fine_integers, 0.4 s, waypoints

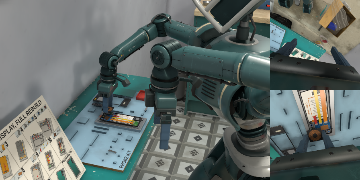R 431 -337 841, 1 -1 -100, 34 94 0, 43. L 306 282 1098, 0 0 -100, 0 100 0, 110. Base. Camera 456 1147 1625, -8 -90 -43, -100 7 4
43143,-33691,84065,5485,30858,-69,4326,30648,28201,109818,2,-31410,1,11000,0,0,0

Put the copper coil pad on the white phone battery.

37594,-29238,83345,5516,30923,-29,3780,30648,28203,109828,7,-31413,0,11000,-12,-5,0
